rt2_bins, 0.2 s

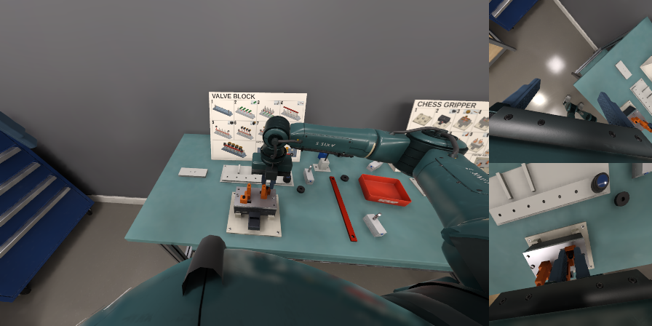R 424 -149 962, 1 0 -100, -27 -96 0, 15. L 403 400 1209, 24 8 -97, 34 -94 0, 110. Base. Head -10 45. Camera 109 -14 1396, 70 -12 -71, -17 -98 0

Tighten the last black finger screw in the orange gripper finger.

0 128 129 128 128 128 171 254 128 128 128 128 128 128 0 128 128 128 128 128
